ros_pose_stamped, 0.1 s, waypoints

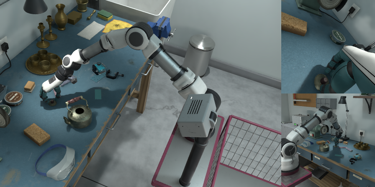R 1001 22 30, 0 0 -100, 71 71 0, 29, tips 15 25 125, 21 68 125, 4 69 126, -13 68 122. Camera 286 998 1242, 19 -70 -69, -92 -36 12
pose: {position: {x: 1.0011, y: 0.0217, z: 0.0303}, orientation: {x: -0.383, y: -0.924, z: -0.001, w: 0.002}}
gripper: {position: 0.0287}
thumb: {thumb_x: 0.0153, thumb_y: 0.0248, thumb_z: 0.1247}
index: {index_x: 0.0207, index_y: 0.0684, index_z: 0.1253}
middle: {middle_x: 0.0044, middle_y: 0.0687, middle_z: 0.1255}
ring: {ring_x: -0.0125, ring_y: 0.0684, ring_z: 0.1219}

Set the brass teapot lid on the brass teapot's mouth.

pose: {position: {x: 1.0008, y: 0.0215, z: 0.0248}, orientation: {x: -0.383, y: -0.924, z: -0.002, w: 0.002}}
gripper: {position: 0.0063}
thumb: {thumb_x: 0.0155, thumb_y: 0.0364, thumb_z: 0.1248}
index: {index_x: 0.0207, index_y: 0.0571, index_z: 0.1254}
middle: {middle_x: 0.0044, middle_y: 0.0558, middle_z: 0.1256}
ring: {ring_x: -0.0125, ring_y: 0.0548, ring_z: 0.1220}
